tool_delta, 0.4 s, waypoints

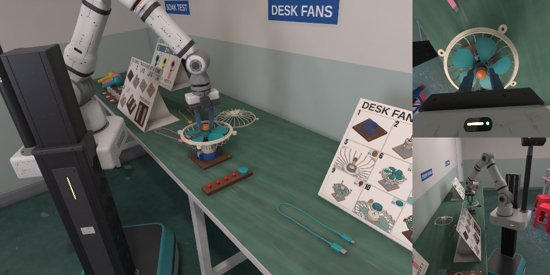R -52 462 987, 0 100 0, 96 0 29, 36. Base. Camera 603, -5 46 88, 99 11 0

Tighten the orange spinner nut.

R499499499500500401500 B500500500
